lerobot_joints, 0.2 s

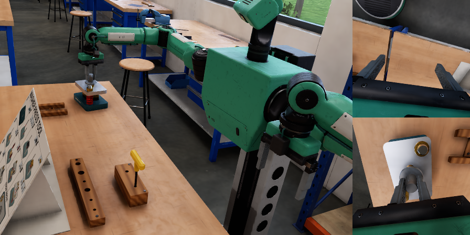R joints 72 98 -72 91 -88 90 -104, 407 -712 1019, 1 0 -100, 99 13 1, 24. L joints 124 90 -90 132 -66 114 -133, 333 417 1172, 0 0 -100, 0 100 0, 110. Torso joints 650. Base. Camera 893 802 1592, -50 -75 -43, -85 51 11
{"right_j1.pos": 72.3, "right_j2.pos": 97.9, "right_j3.pos": -72.3, "right_j4.pos": 90.8, "right_j5.pos": -87.6, "right_j6.pos": 89.7, "right_j7.pos": -104.3, "right_grip.pos": 22, "left_j1.pos": 123.5, "left_j2.pos": 89.6, "left_j3.pos": -90.2, "left_j4.pos": 131.6, "left_j5.pos": -66.3, "left_j6.pos": 114.1, "left_j7.pos": -132.9, "left_grip.pos": 100, "t1.pos": 650.2, "forward.pos": 0.0, "left.pos": 0.0, "turn_left.pos": 0.0}

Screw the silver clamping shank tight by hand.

{"right_j1.pos": 74.1, "right_j2.pos": 97.9, "right_j3.pos": -73.7, "right_j4.pos": 90.9, "right_j5.pos": -88.0, "right_j6.pos": 90.2, "right_j7.pos": -78.8, "right_grip.pos": 0, "left_j1.pos": 123.6, "left_j2.pos": 89.5, "left_j3.pos": -90.1, "left_j4.pos": 131.5, "left_j5.pos": -66.1, "left_j6.pos": 114.2, "left_j7.pos": -132.8, "left_grip.pos": 100, "t1.pos": 649.1, "forward.pos": 0.0, "left.pos": 0.0, "turn_left.pos": 0.0}
